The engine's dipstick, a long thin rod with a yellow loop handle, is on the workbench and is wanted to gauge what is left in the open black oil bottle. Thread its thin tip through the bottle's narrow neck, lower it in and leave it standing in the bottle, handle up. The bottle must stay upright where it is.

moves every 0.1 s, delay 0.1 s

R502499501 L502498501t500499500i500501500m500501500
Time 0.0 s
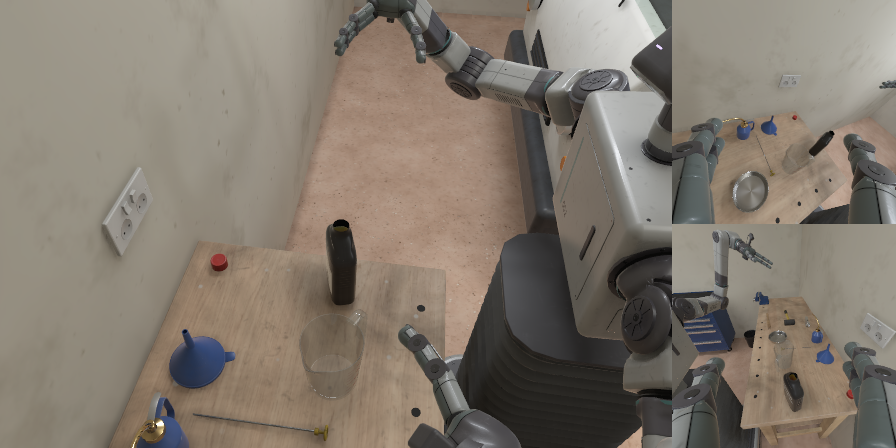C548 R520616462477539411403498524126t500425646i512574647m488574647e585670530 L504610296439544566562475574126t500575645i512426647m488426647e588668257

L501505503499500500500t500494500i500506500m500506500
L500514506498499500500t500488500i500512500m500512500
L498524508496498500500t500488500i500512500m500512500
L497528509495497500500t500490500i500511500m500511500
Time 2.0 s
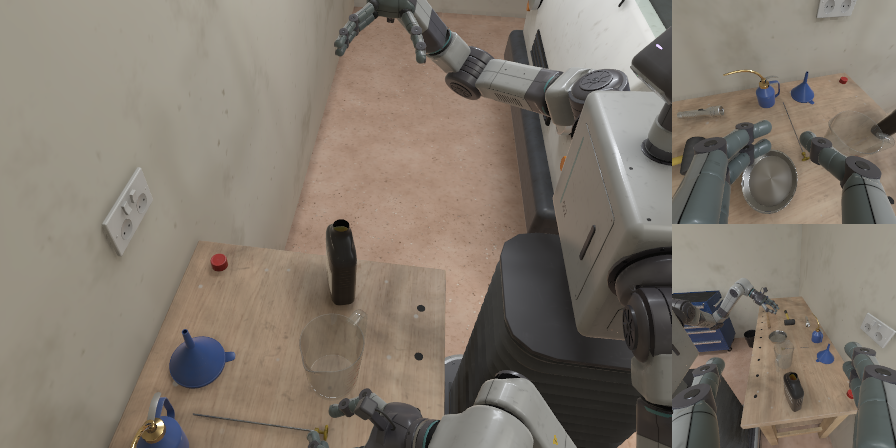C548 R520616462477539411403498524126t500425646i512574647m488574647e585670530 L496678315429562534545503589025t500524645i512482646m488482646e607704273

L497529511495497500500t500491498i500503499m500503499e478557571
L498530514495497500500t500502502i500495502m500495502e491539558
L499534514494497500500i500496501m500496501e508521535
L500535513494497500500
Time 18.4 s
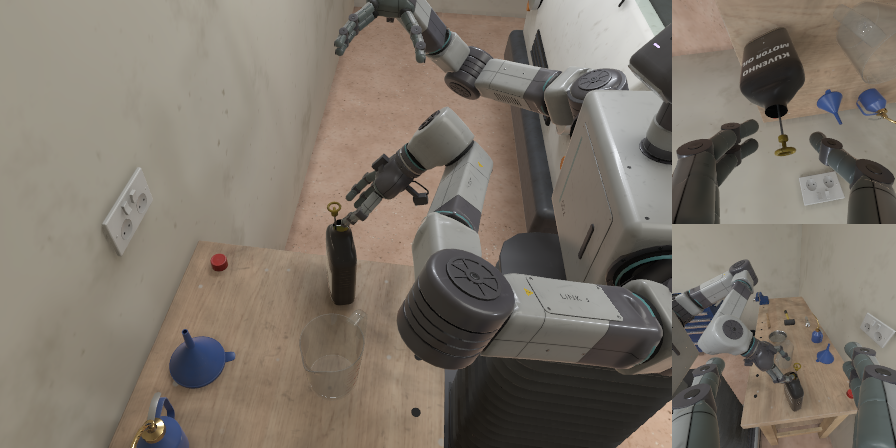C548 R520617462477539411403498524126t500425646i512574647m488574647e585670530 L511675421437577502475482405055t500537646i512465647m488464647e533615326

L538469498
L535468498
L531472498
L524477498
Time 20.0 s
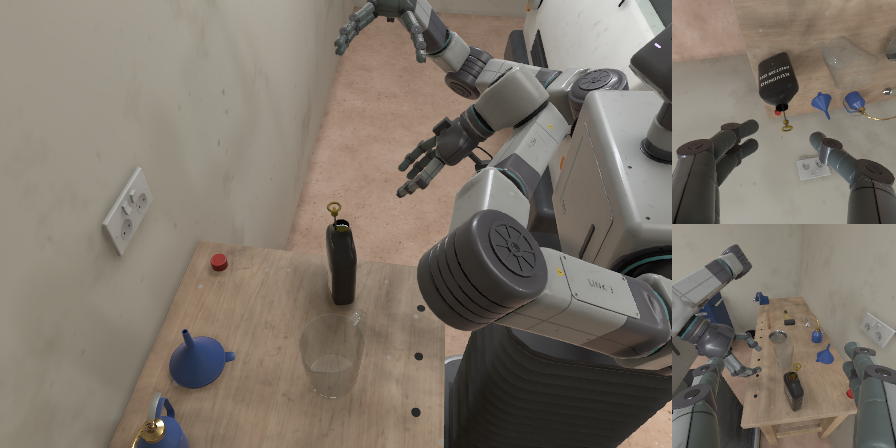C548 R520617462477539411403498524126t500425646i512574647m488574647e585670530 L532658421437578502475482405055t500537646i512465647m488464647e537605329

hold
hold
hold
hold
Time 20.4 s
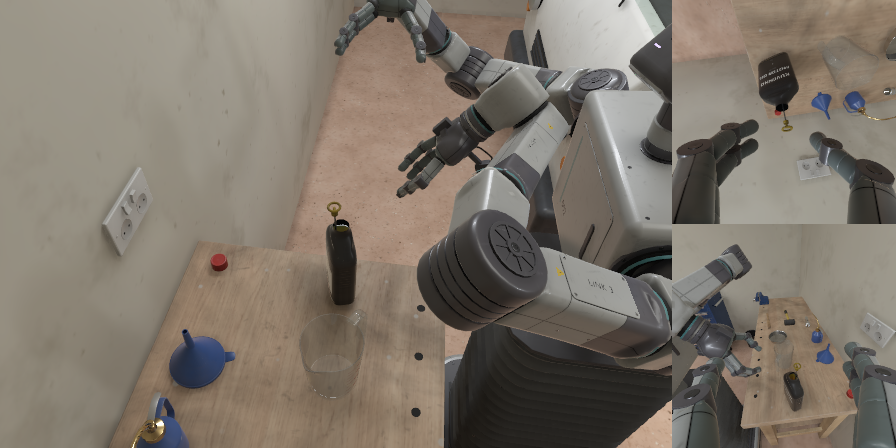C548 R520617462477539411403498524126t500425646i512574647m488574647e585670530 L532658421437578502475482405055t500537646i512465647m488464647e537605329

hold
hold
hold
hold
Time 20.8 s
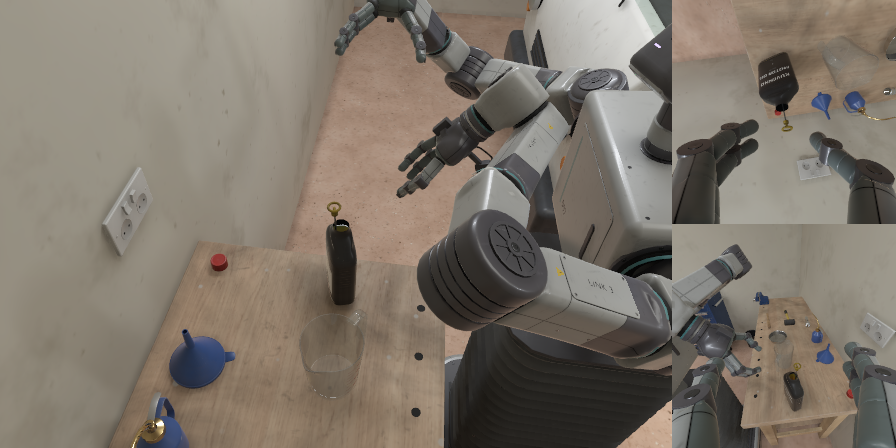C548 R520617462477539411403498524126t500425646i512574647m488574647e585670530 L532658421437578502475482405055t500537646i512465647m488464647e537605329

done
